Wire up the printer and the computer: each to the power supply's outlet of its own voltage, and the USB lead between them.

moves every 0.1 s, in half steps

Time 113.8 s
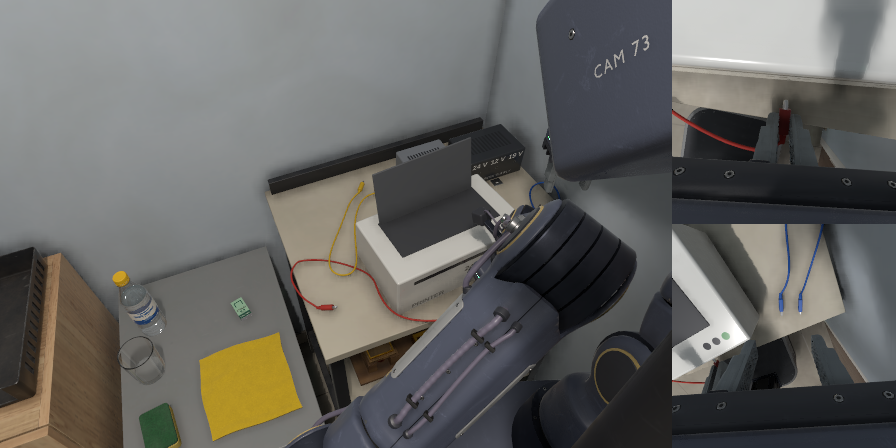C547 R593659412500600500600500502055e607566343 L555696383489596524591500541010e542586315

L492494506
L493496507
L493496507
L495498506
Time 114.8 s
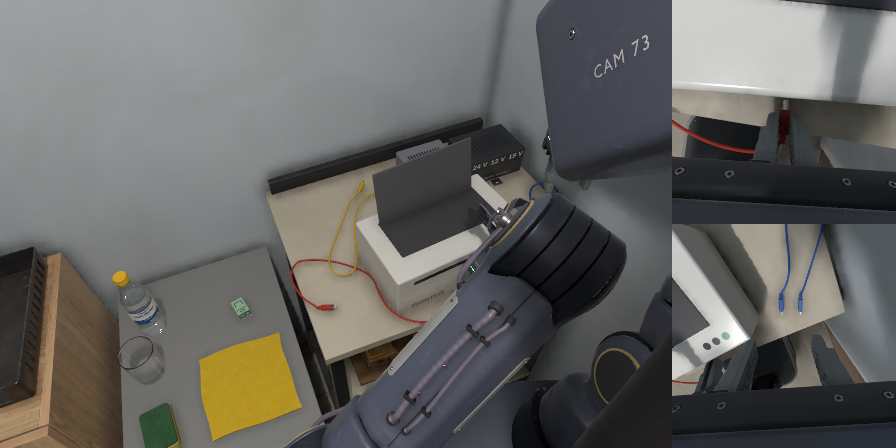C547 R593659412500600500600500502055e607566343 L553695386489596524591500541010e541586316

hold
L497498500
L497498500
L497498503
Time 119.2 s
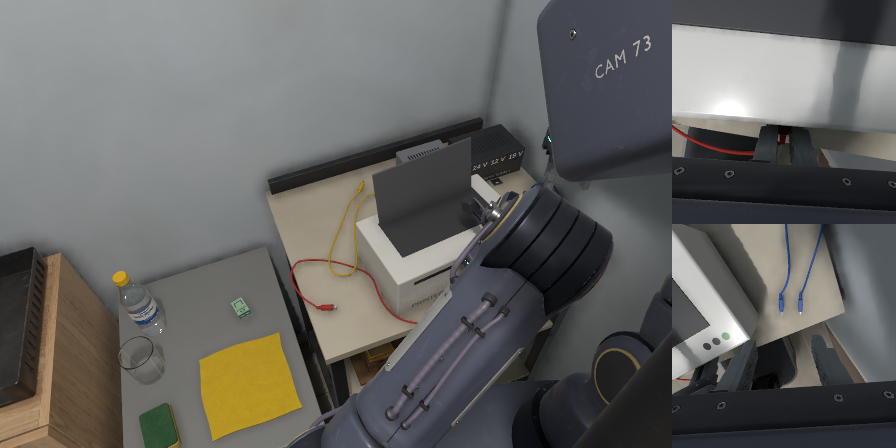C547 R593659412500600500600500502055e607566343 L552695389489597523591500542010e540587320

L500498494
hold
hold
hold
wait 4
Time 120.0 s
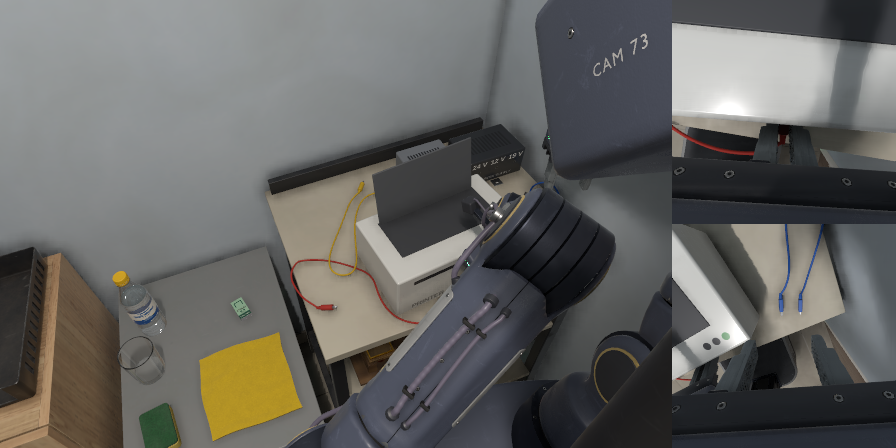C547 R593659412500600500600500502055e607566343 L552695389489596524591500542010e540587319

L500498494500500500518
L498498496
hold
hold
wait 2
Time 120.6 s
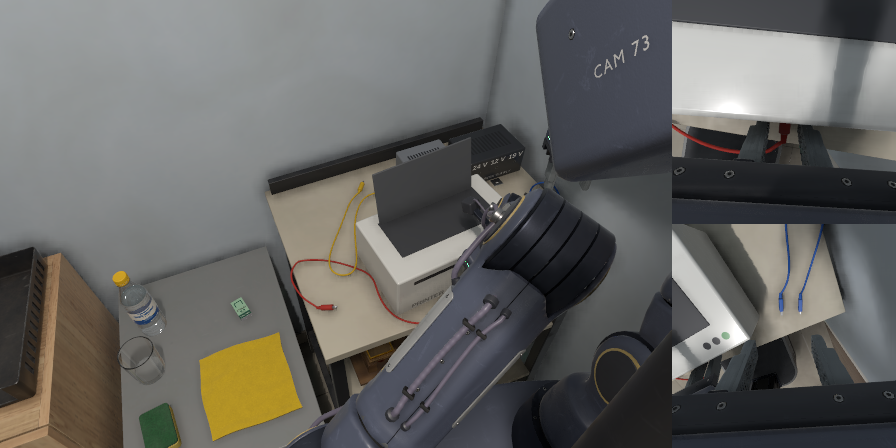C547 R593659412500600500600500502055e607566343 L552695389489596524591500542028e540587319

hold
R500500497501494501500 L501482493
R498502496501488501500 L502462489
R498504496501480499500 L507438483
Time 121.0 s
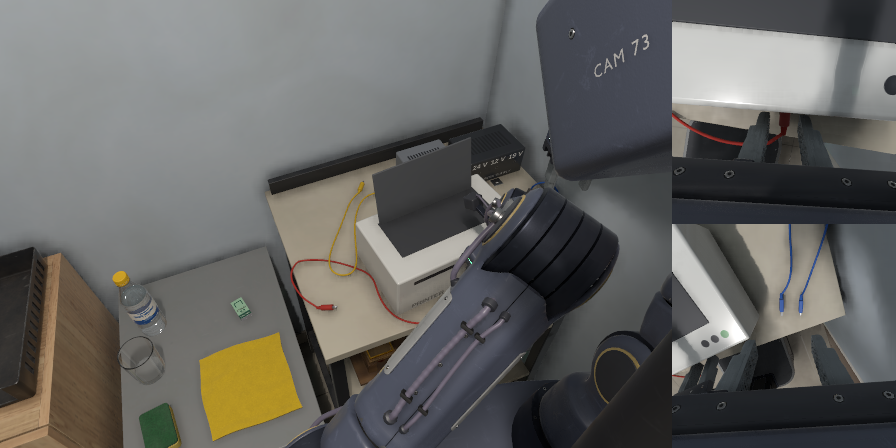C547 R593660412500600500600500507055e607566343 L552690388489596524591500542028e539585317

R497506497501474499500 L506424478500500500505
R497508497500470500500 L497420473499502499500
R497510497500470500503 L480426469496502499500
R499510499500472500500 L460436464494502498500
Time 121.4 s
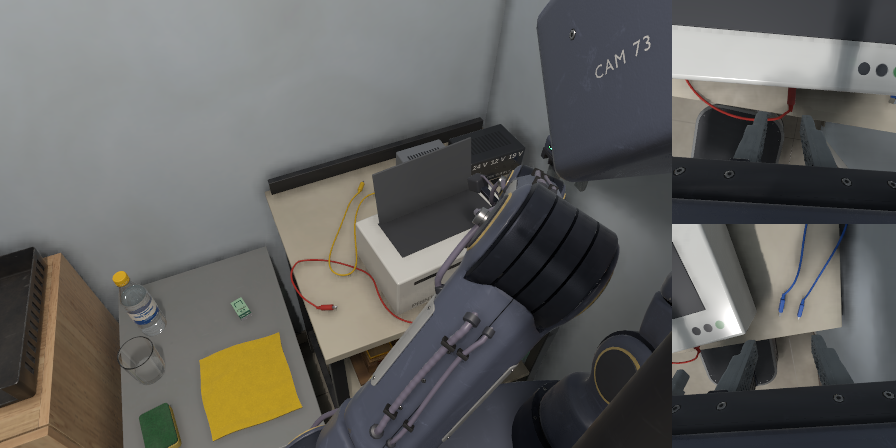C547 R593662412500600500596500528055e607567344 L551675383490597522591500541033e533576310

R499508499500470500500 L445442459491502498503
R497508497500470500500 L438448458490504496500
R497508497500470500503 L438448458490504496504
R497510497500470500495 L435446459490504496500
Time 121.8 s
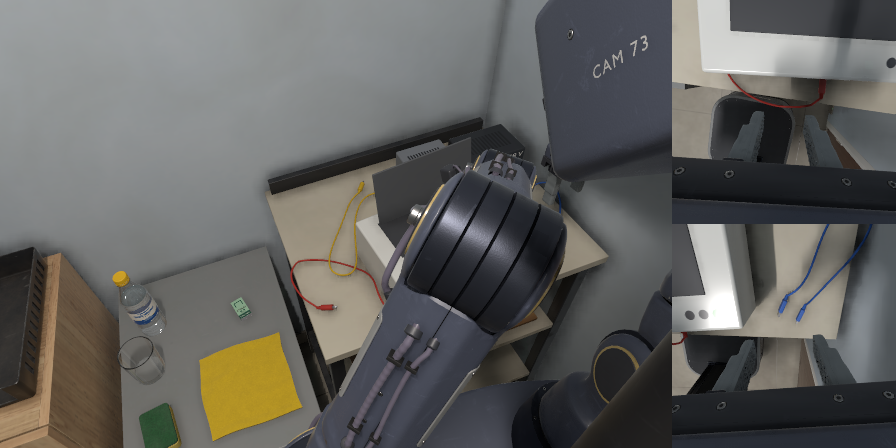C547 R593664412500600500588500547058e608568345 L539664375493598516592500539040e520566304

R499508499501470499500 L436446457490504496503
R498510496501470499500 L436446457490504496500
R498508496500470500504 L437450460490502496500
R498508496500470500500 L431460463491500498500
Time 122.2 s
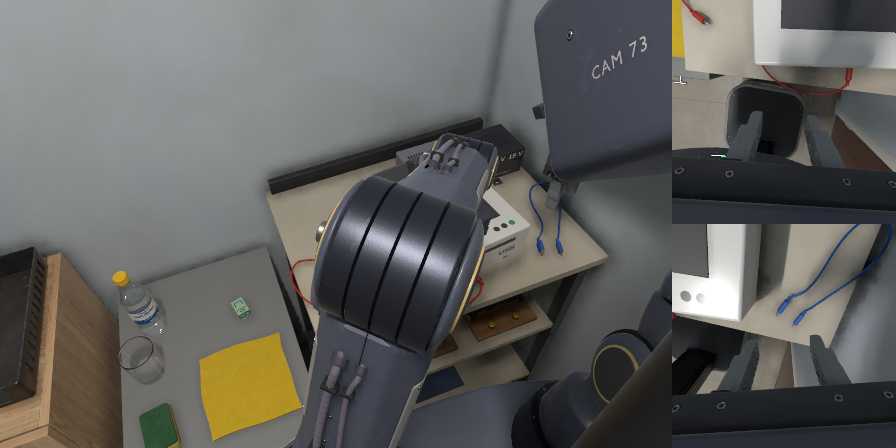C547 R593666412500600500576500565052e609568346 L526654367497599510593500537043e505559297

R499508499500470500500 L423472466494498498500
R497508497500470500500 L419482468496496499500e444486469
R499508499501470501500 L415486470497496500500
R499508499501470501500 L415488470497494500500
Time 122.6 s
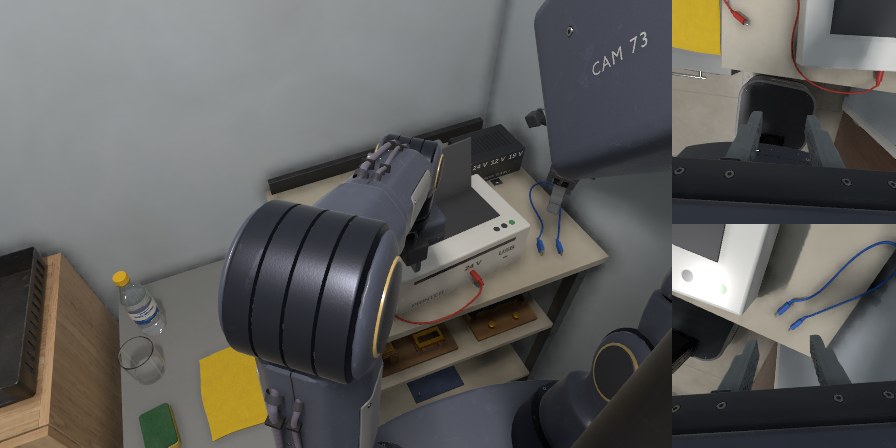C547 R592668412500600500560500580052e609569347 L509650361497600507592500539043e491556290

R498510496500472500500 L416490471497494500500
R497510497500470500500 L412488470497494500500
R499510499500470500503 L412488470497494500500
R499508499501470499500 L412488470
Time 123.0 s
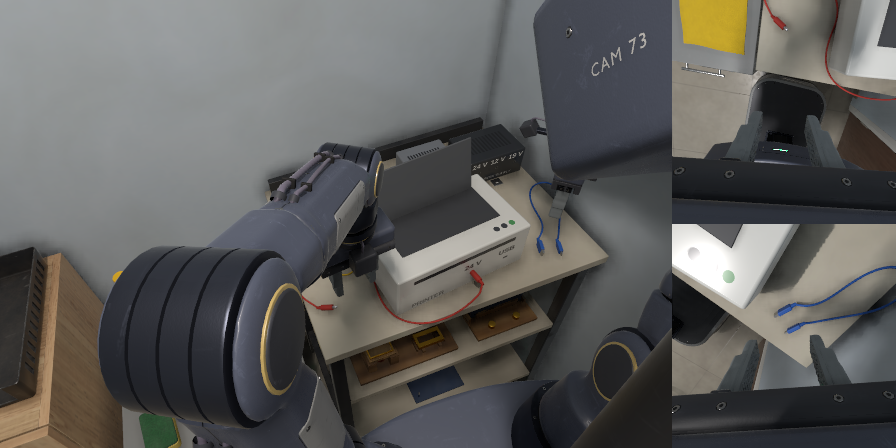C547 R592671412500600500542500591052e610570348 L491648355498600505590500543043e477556284

R499508499501470499500 L413488471497496500500
R498508496500470500500 L413488471497494500500
R500508497500472500495 L415488473497494500500
R500508497500470500500 L413488471499494499500
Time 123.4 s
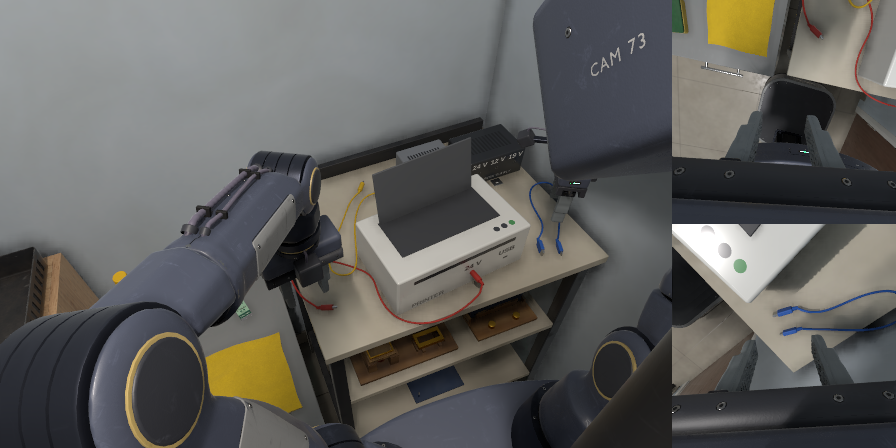C547 R592672412500600500522500598054e611571349 L474646350498600503589500546043e462559277

R499508499500472500500 L413488471499494499500
R500506497500476500500 L413490471497494500500e440530463
R500504497500484500500 L415490473497494500500
R500502497501492501500 L418488472497496500500
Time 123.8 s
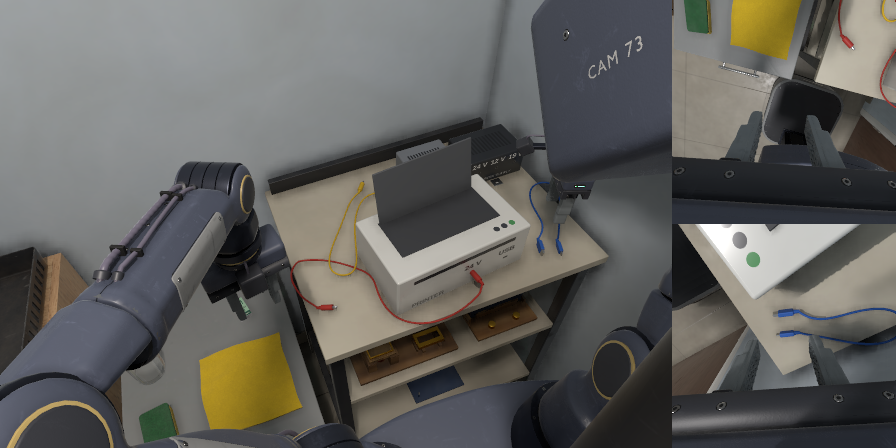C547 R592674412500600500507500600050e611571350 L456644344500600502587499549043e449566269

L419488471497494500500
L435490477
L454492483
L474494490499498501500
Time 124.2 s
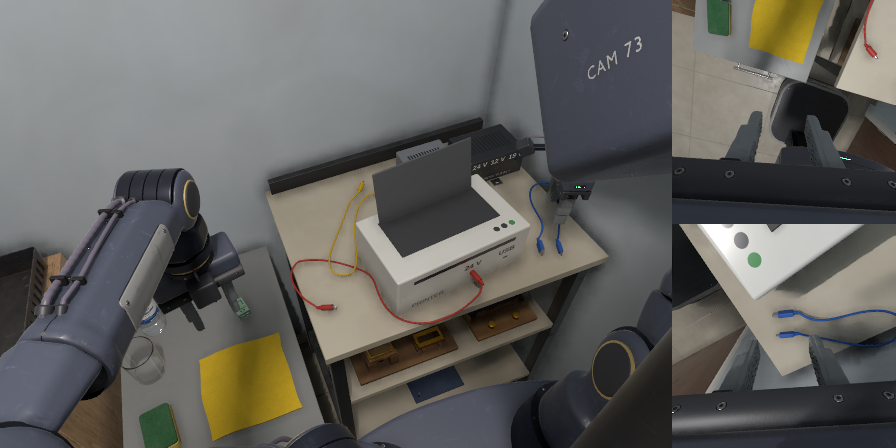C547 R592674412499600501507500600050e612571350 L444642340500600501586500551043e444570263

hold
hold
hold
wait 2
L503498500
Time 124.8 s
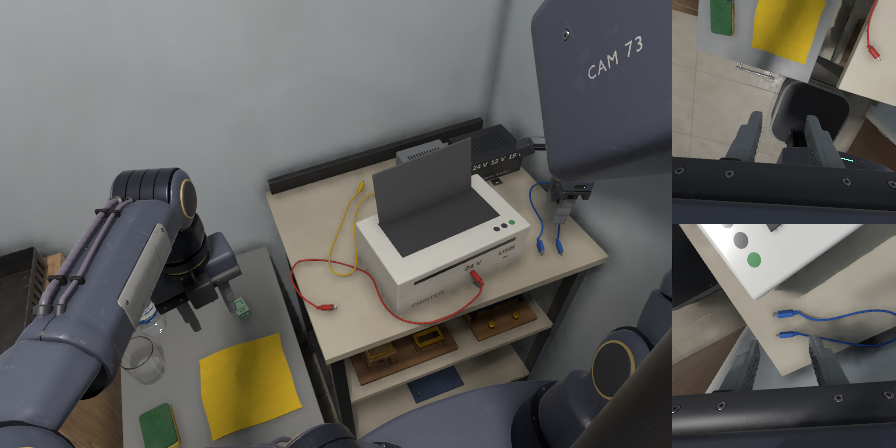C547 R592674412499600501507500600050e612571350 L443642340499600500586500552043e444570263

R500498497
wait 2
R501498499
hold
R501500499500496500503
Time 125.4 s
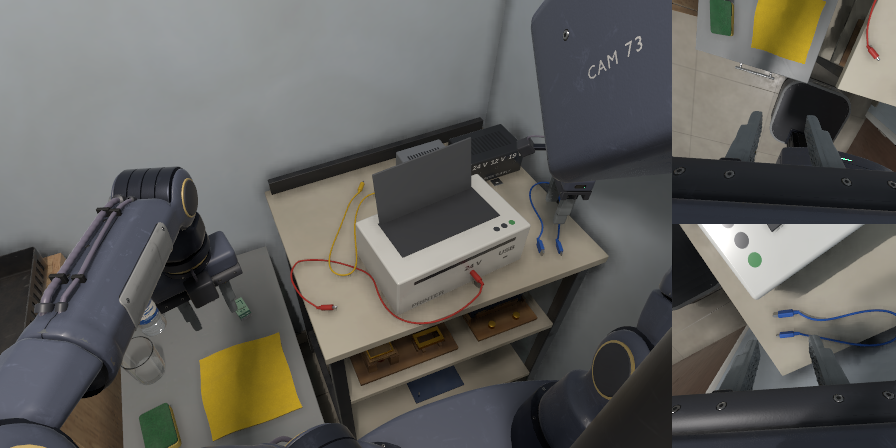C547 R592674412499600501507500600050e612571350 L444642340499600500586500552043e444570263

R501502499500492500500
R501504499500484500497
R501508499500476500500
R501510496500472500492
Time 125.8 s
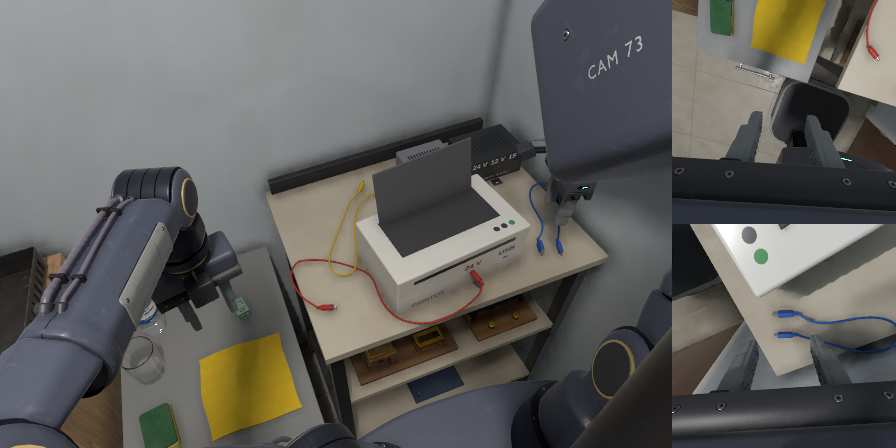C547 R592675412499600500496500600047e612572350 L444642340499600500586500552043e444570263

R501510496500470500500
R503510497500470500500
R504510498500470500500
R504512498501470499495
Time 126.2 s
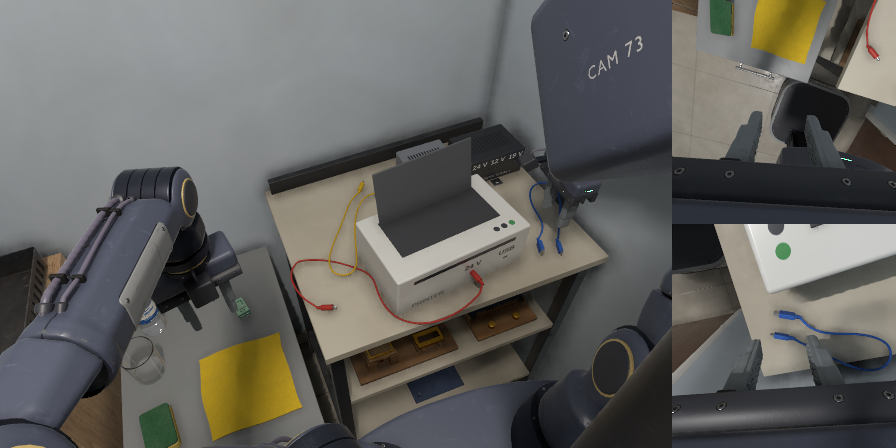C547 R592677412499600500475500597045e613573352 L444642340499600500586500552043e444570263

R503510497501470499500
R501510499500470500500
R501510499500470500500
R503510497500470500496
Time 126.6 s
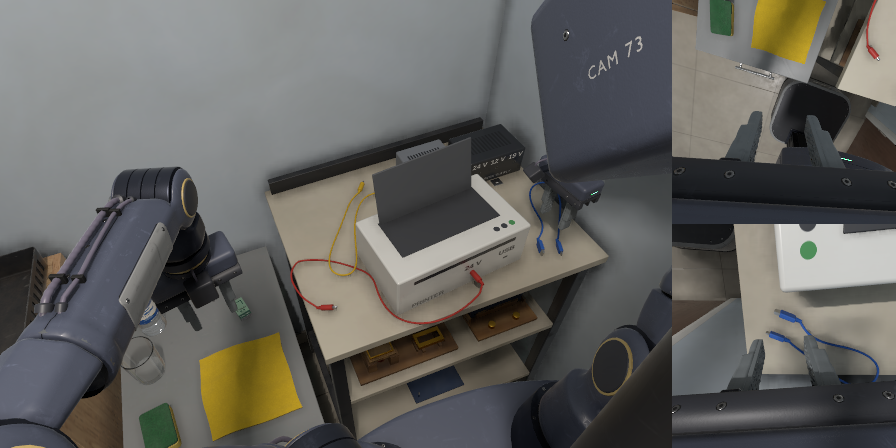C547 R593680412500600500455500589040e614574353 L444642340499600500586500552043e444570263

R503510497500470500500
R504510498501472501500
R503510500501472501500
R503510497500470500496
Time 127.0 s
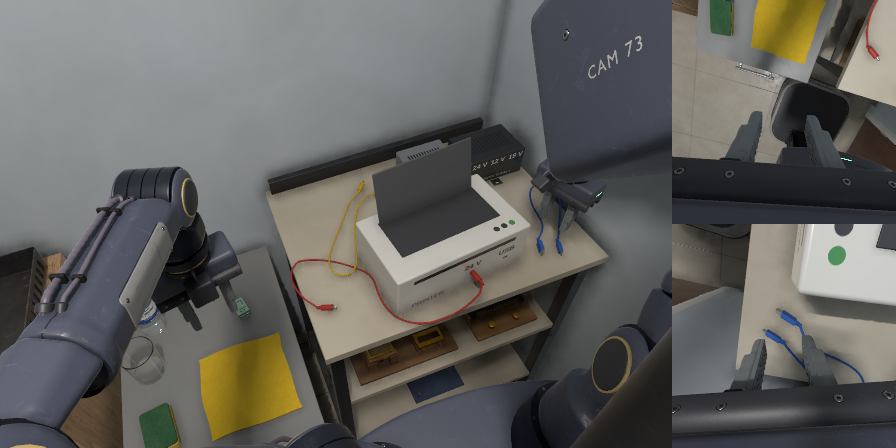C547 R593682412499600501438499578036e616575353 L444642340499600500586500552043e444570263

R503510497500470500500
R503510497500470500500
R501510499500470500500
R501510499500470500496
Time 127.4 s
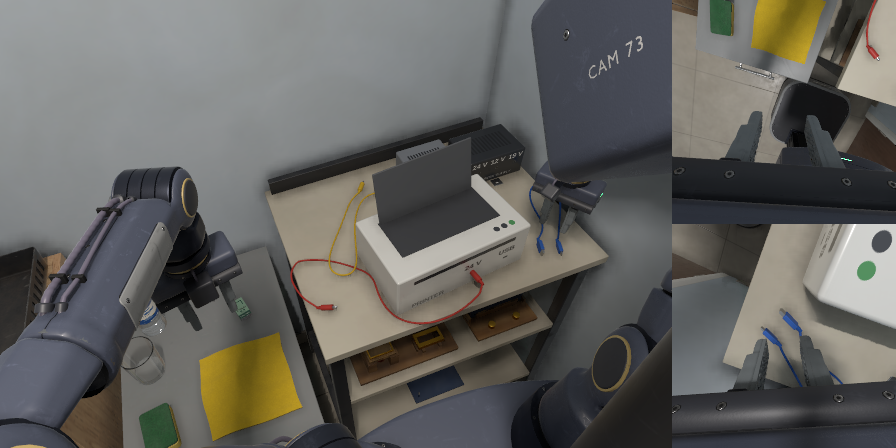C547 R593684412500600500422500563032e617577355 L444642340499600500586500552043e444570263

R504510498500470500500
R507512498500470500500
R513516498500472500500
R520518499500470500497
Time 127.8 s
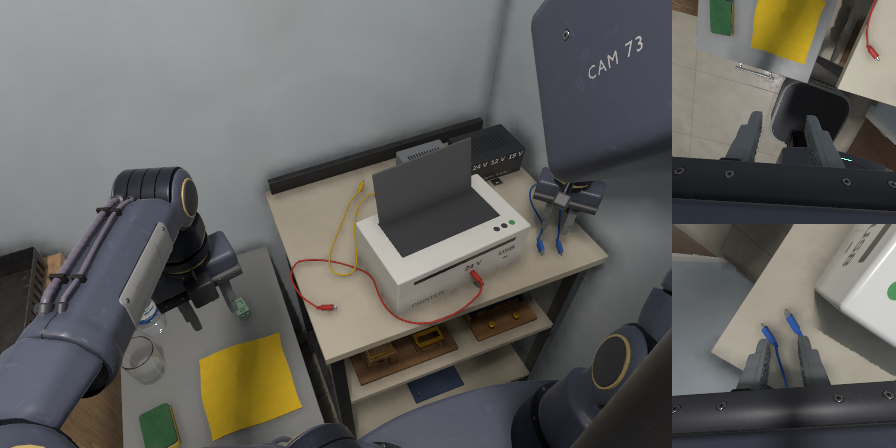C547 R595687412500600500411500545028e619579356 L444642340499600500586500552043e444570263

R523520499501470501500
R524522500501470501500
R524522500500472500500
R524520500501472499496
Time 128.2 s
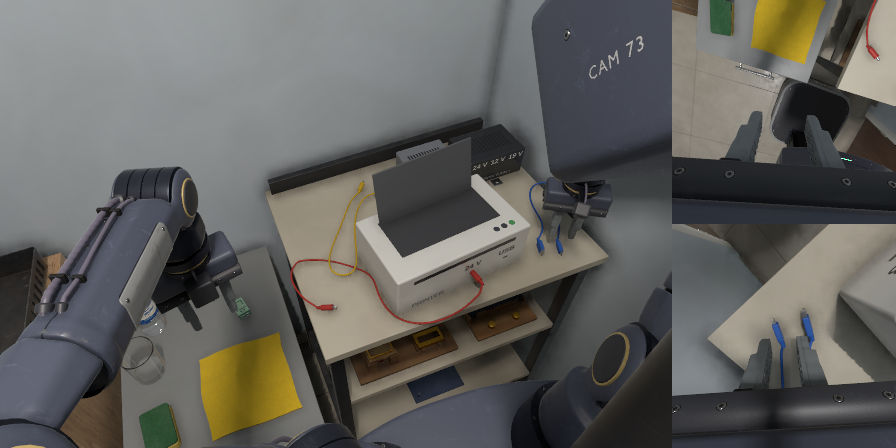C547 R600692412499600500403499525025e622582357 L444642340499600500586500552043e444570263

R525520498501470499500
R521520497500474500500
R517516499500480500500
R511508499500488500500
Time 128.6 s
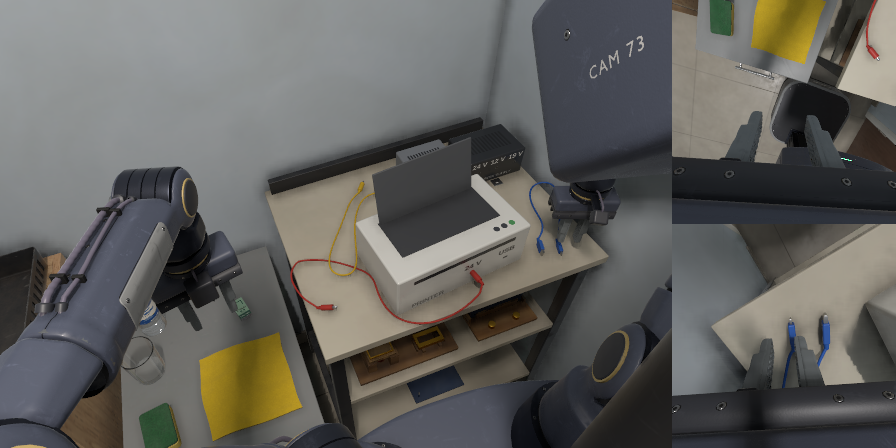C547 R604696412500600500400500507021e625584358 L444642340499600500586500552043e444570263

R506502500500494500500
hold
R500498497
hold
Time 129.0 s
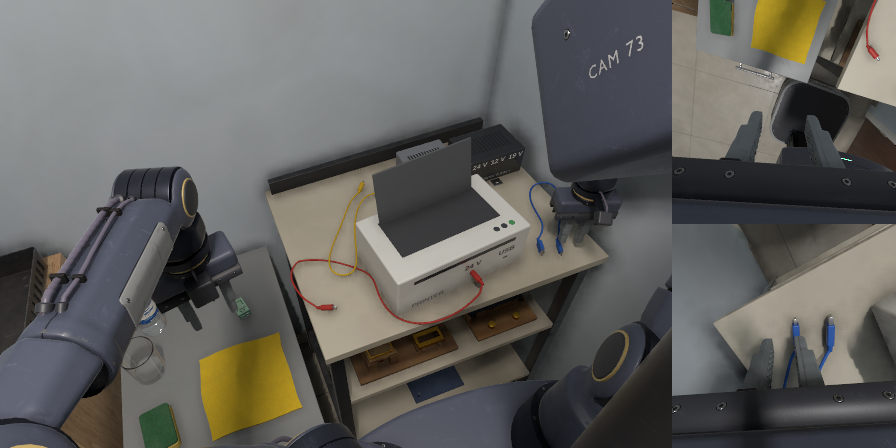C547 R605696412500600500400500505021e625585358 L444642340499600500586500552043e444570263

R500502497
R501506499
R503510497
R503510497
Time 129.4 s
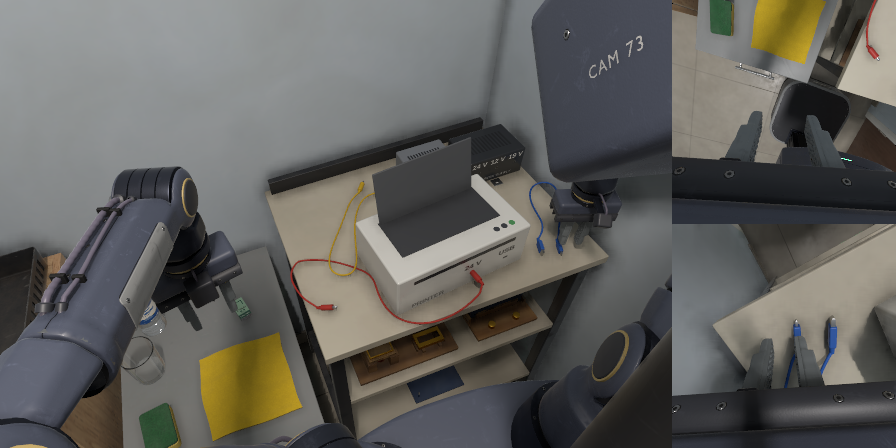C547 R605698412500600500400500505021e625585358 L444642340499600500586500552043e444570263

R500510497
R499508499
R500506500
R501504499
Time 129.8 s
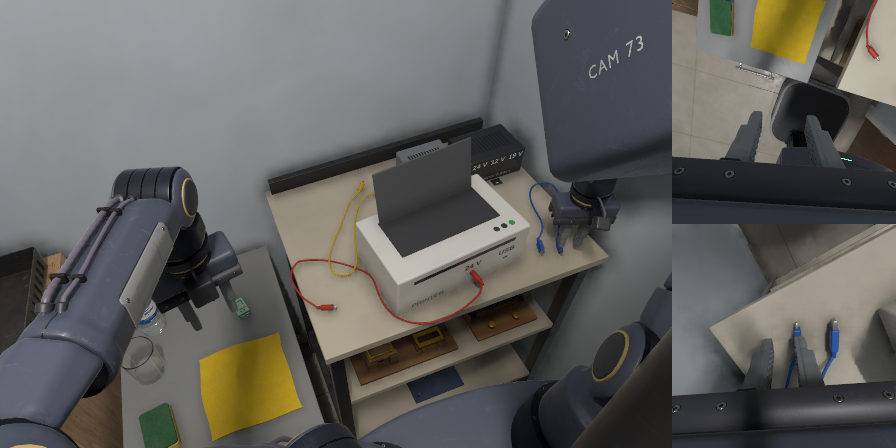C547 R605700412500600500400500505021e625586360 L444642340499600500586500552043e444570263

R501504499
hold
hold
R500500497
R500502497
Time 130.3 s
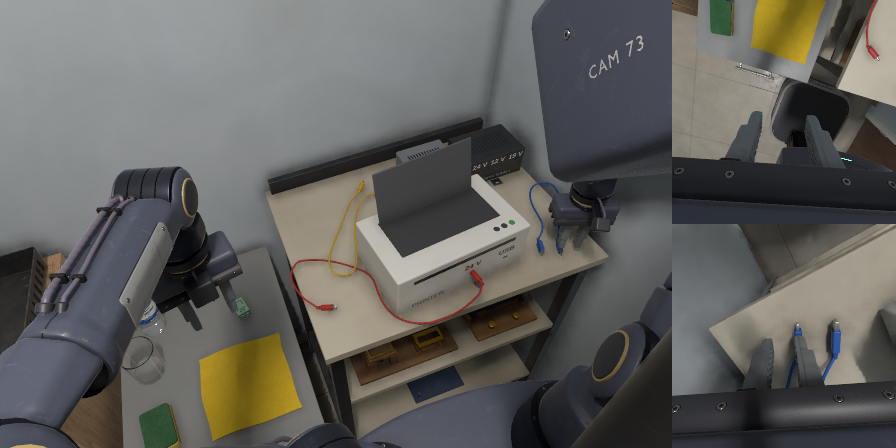C547 R605700412500600500400500505021e625587360 L444642340499600500586500552043e444570263

hold
R500502500
hold
R500502497
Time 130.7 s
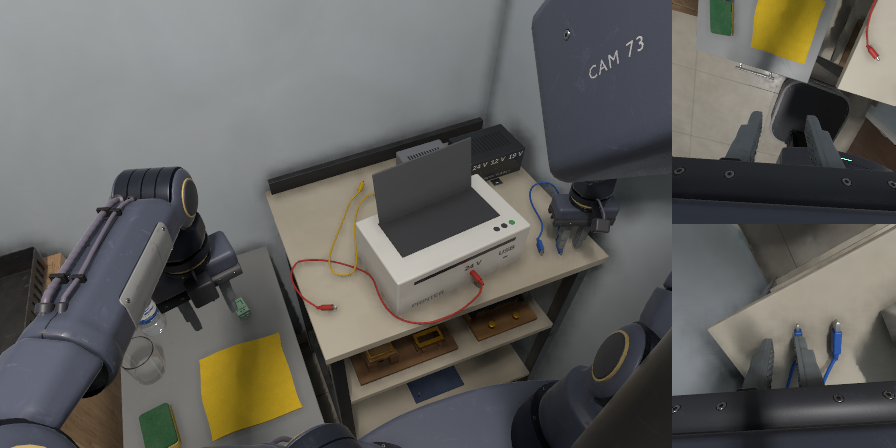C547 R605701412500600500400500505021e625587360 L444642340499600500586500552043e444570263

hold
R501498499
hold
hold
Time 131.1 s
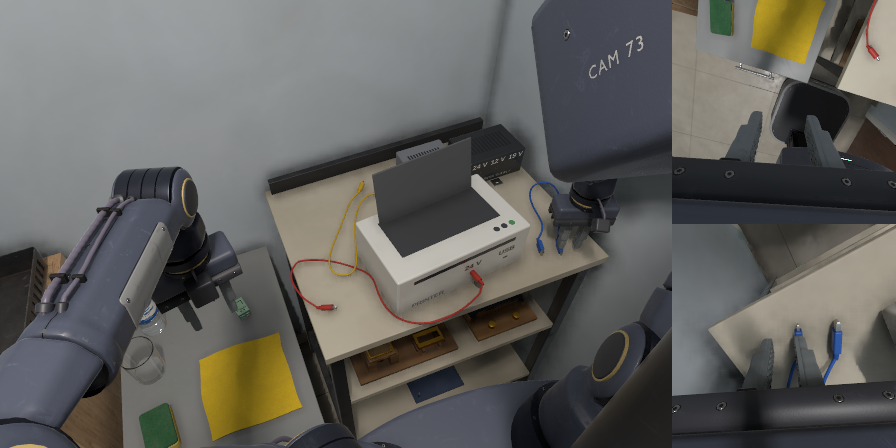C547 R605701412500600500400500505021e626587360 L444642340499600500586500552043e444570263

hold
hold
hold
hold
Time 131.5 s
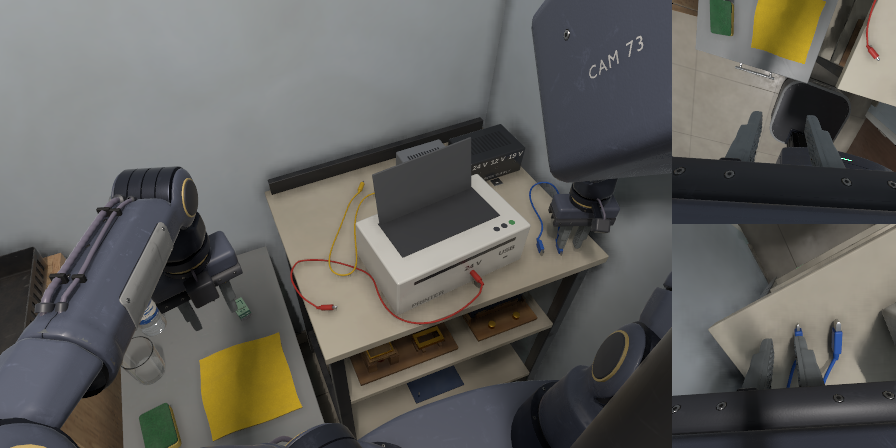C547 R605701412500600500400500505021e626587360 L444642340499600500586500552043e444570263

R500500497
R500502497
R499502499
R496500499
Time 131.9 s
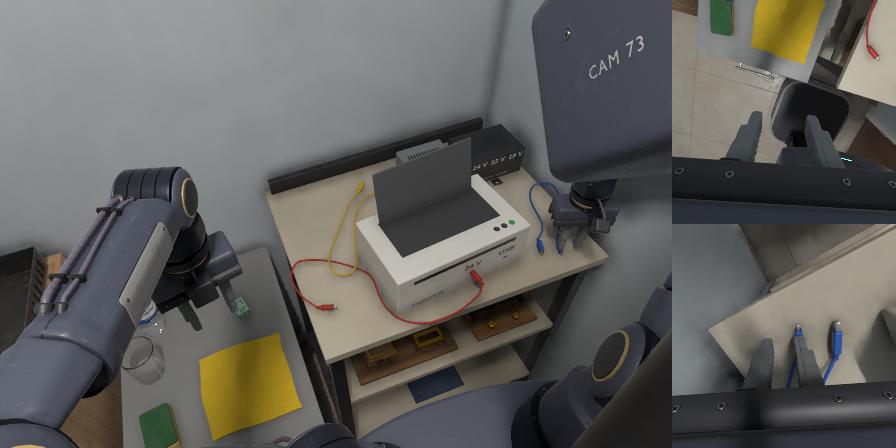C547 R605701412500600500400500505021e626587360 L444642340499600500586500552043e444570263

hold
R494500498
R494500498
R494500498
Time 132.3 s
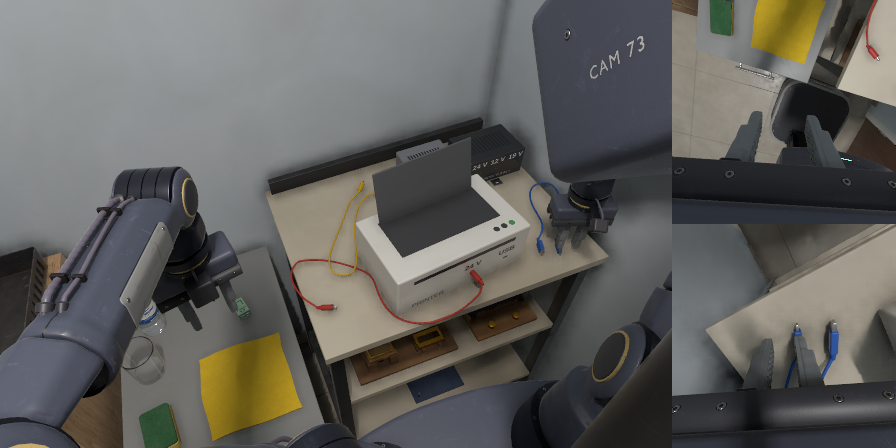C547 R604701412500600500400500505021e625587360 L444642340499600500586500552043e444570263

R496500499
R494500498
R494500498
R494500498
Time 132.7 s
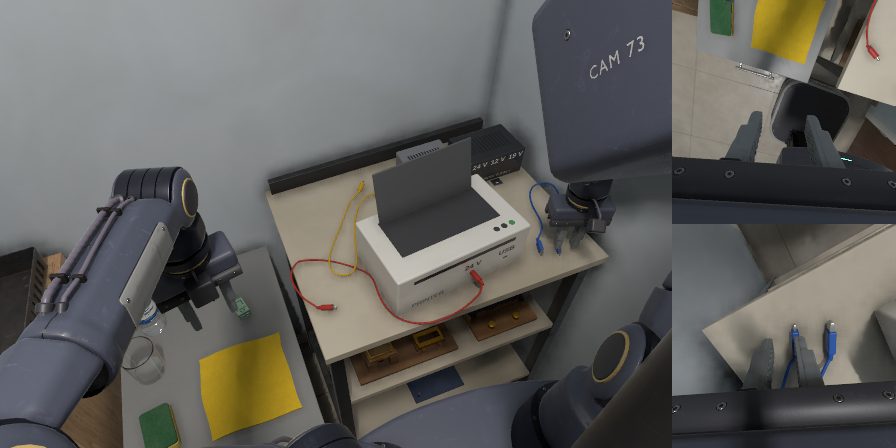C547 R603701412500600500400500505021e625587361 L444642340499600500586500552043e444570263

R496500499
R493502499
hold
R494504498
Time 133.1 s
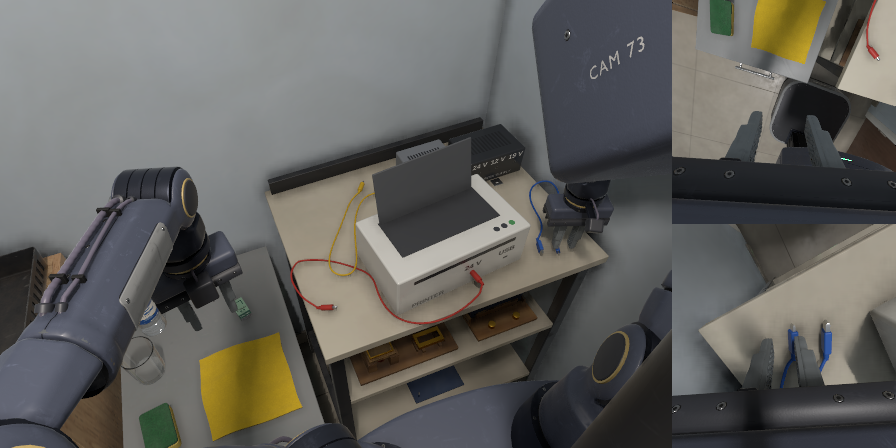C547 R602701412500600500400500505021e624587361 L444642340499600500586500552043e444570263

R496504499
hold
R499506499
R499506499
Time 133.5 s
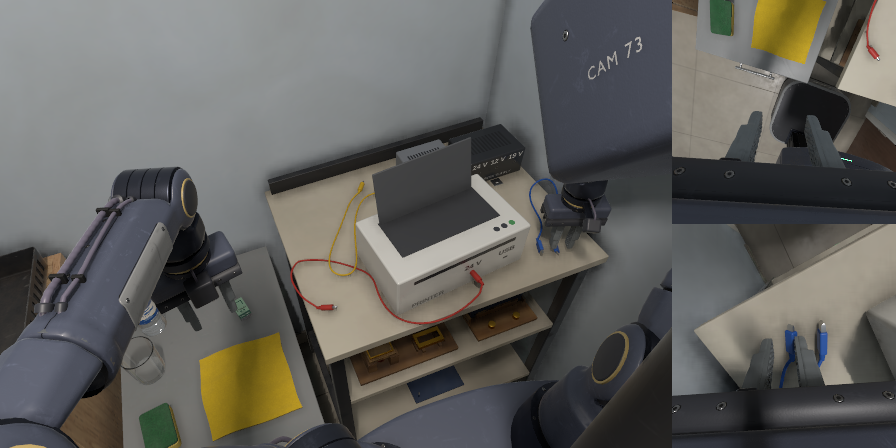C547 R601701412499600500400499505021e624587361 L444642340499600500586500552043e444570263

R499506499
R500506497
R500506497
hold
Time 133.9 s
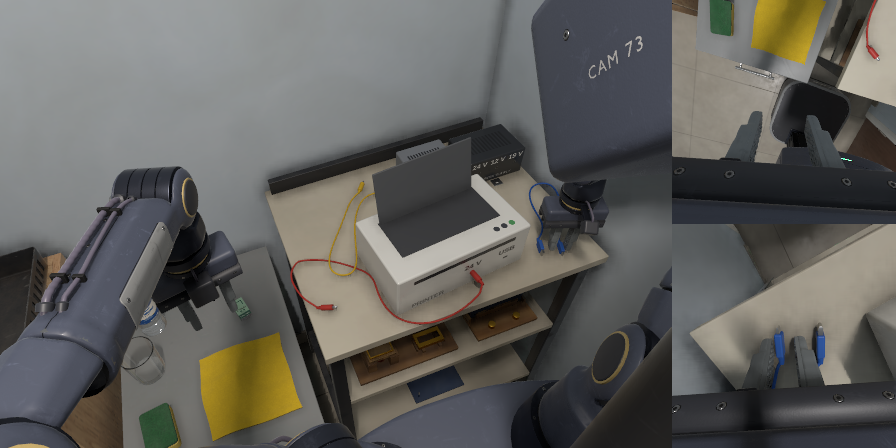C547 R600702412499600500400499505021e624588362 L444642340499600500586500552043e444570263

R497500500
R497502500
R499502499
hold
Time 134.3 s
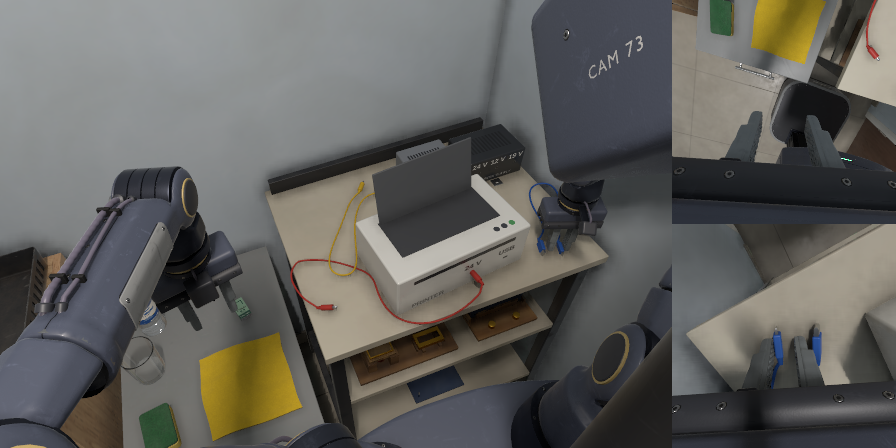C547 R600703412500600500400500505021e624588363 L444642340499600500586500552043e444570263

hold
hold
R501494499
R500490500
R499486499
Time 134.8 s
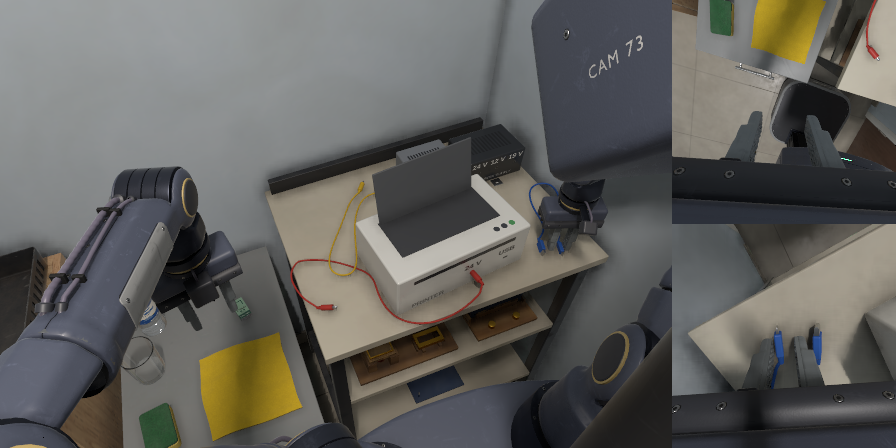C547 R600702412500600500400500505021e624588362 L444642340499600500586500552043e444570263

R500486497500500500496
R505490497
R510494498500500500493
R513496498
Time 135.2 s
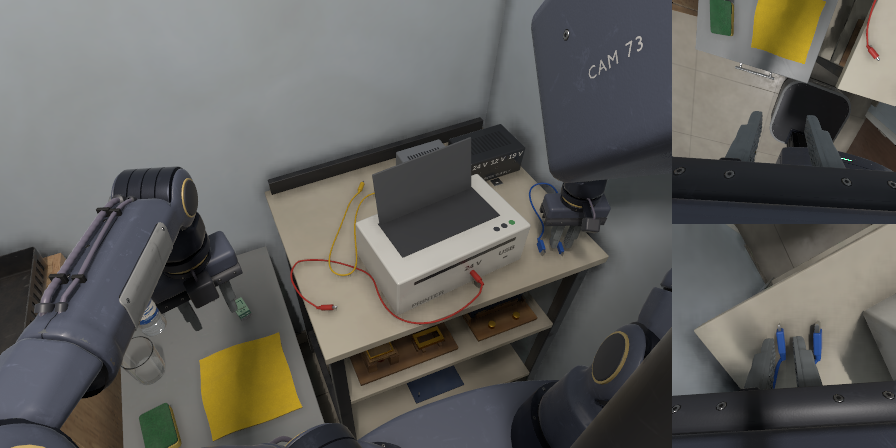C547 R601700412500600500400500505014e624587361 L444642340499600500586500552043e444570263

R514498496
R517498496
R514500496
R510502498
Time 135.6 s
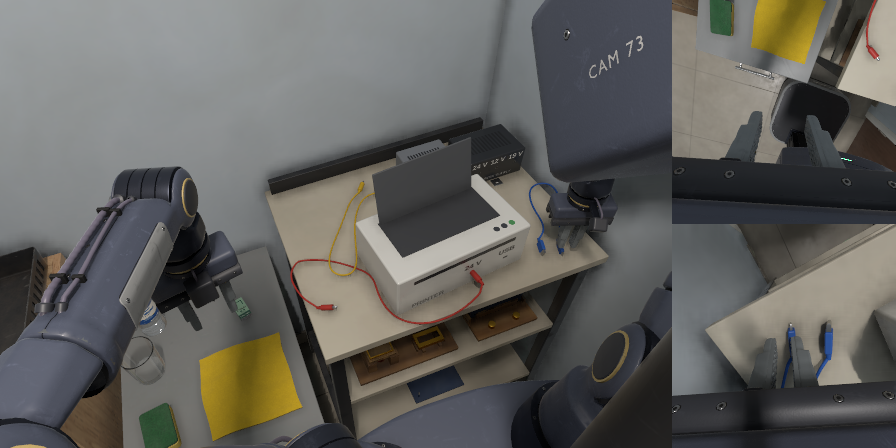C547 R604700412500600500400500505014e625586360 L444642340499600500586500552043e444570263

R504506498501500501503
R501506499
R500504497500500500500
R498500496
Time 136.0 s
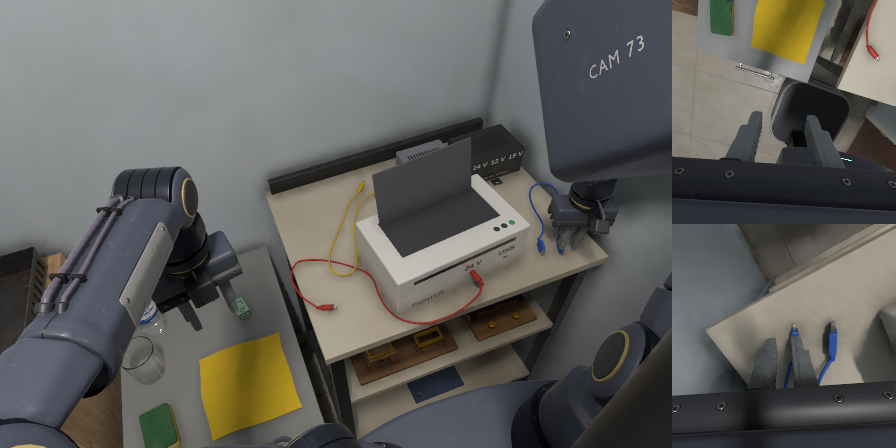C547 R604701412499600500400499505016e625587360 L444642340499600500586500552043e444570263

R496500496500500500495
R494500498
R494498498
R496498499
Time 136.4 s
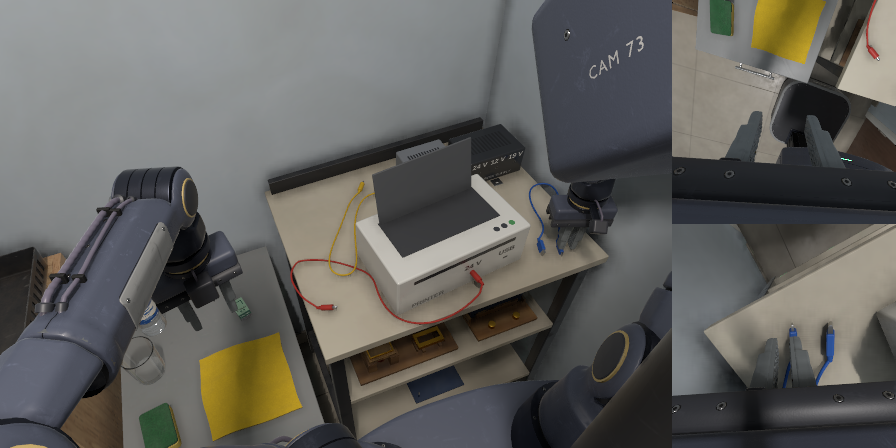C547 R604701412499600500400499505011e625587360 L444642340499600500586500552043e444570263

R496498499
R496498499
R496498499
R496498499
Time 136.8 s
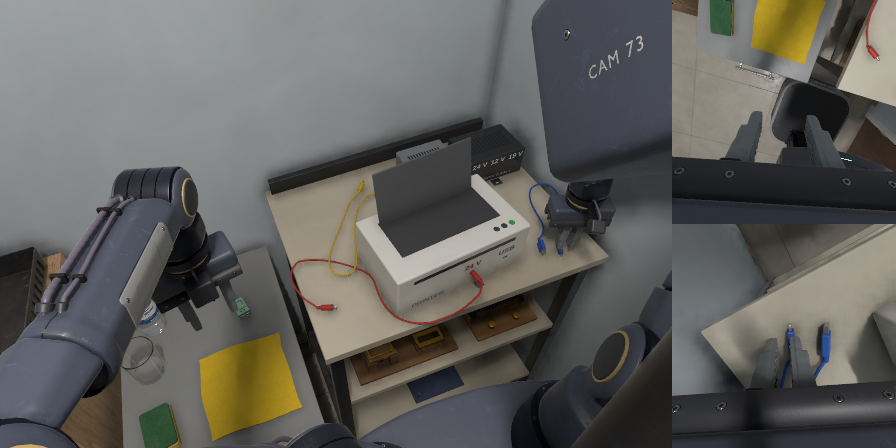C547 R603701412499600500400499505011e625587360 L444642340499600500586500552043e444570263

R496500499
R496500499
R496500499
R496500499
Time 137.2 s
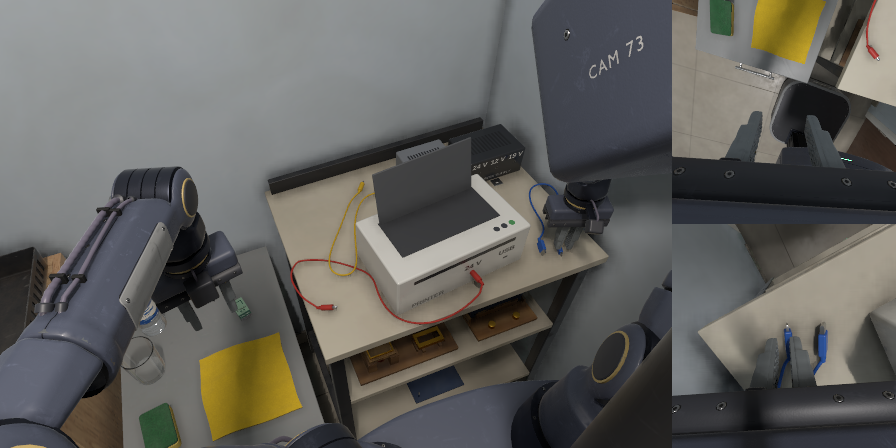C547 R602701412499600500400499505011e624587361 L444642340499600500586500552043e444570263

R496500499
hold
hold
hold
